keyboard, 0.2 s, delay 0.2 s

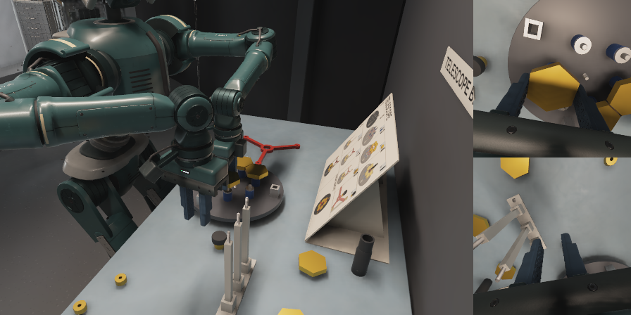R -69 400 482, 0 100 -2, -87 1 48, 26. L -17 479 726, 1 100 1, 33 -1 94, 57. Base. Camera 1382, 1 50 87, 100 -1 0

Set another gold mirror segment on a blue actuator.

L> f10 x10
